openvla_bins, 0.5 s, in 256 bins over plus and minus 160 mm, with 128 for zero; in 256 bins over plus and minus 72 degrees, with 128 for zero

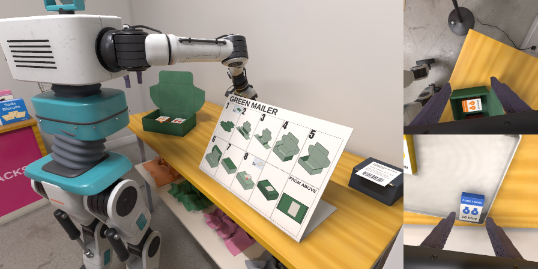R 267 -100 1170, 45 71 55, -44 -37 82, 70. L -366 -277 1237, 3 91 42, 39 -40 83, 90. Base. Camera 1264, -3 -91 -42

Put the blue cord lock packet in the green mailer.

135 140 137 128 128 128 129 128 128 128 128 128 128 180 128 128 128
